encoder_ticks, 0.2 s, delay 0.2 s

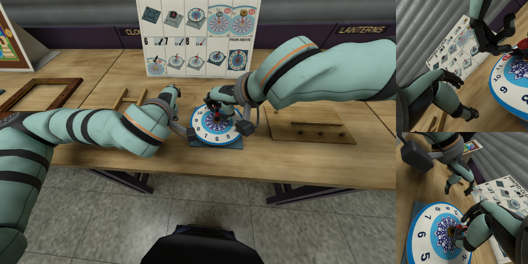R joints 120 62 -83 124 87 -61 67, 513 -9 56, 10 4 -99, 65 75 10, 9, tips 15 24 91, 15 55 92, 5 37 62. L joints 83 56 -54 139 69 -132 132, 546 113 46, 45 2 -89, -89 -3 -45, 60, tips 13 -3 104, 18 -75 105, 4 -75 105. Torso joints 84. Base. Camera 267 9 337, 55 8 -83, 10 -99 -4
3413,2753,1109,3455,3040,1355,2810,9,15,24,91,15,55,92,5,37,62,2998,2684,1434,3626,2832,549,3553,60,13,-3,104,18,-75,105,4,-75,105,84,0,0,2048

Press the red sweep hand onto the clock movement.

3421,2758,1112,3451,3056,1353,2800,9,15,24,91,15,55,92,5,37,62,2998,2683,1434,3626,2832,549,3553,60,13,-3,104,18,-76,105,4,-74,105,84,0,0,2048
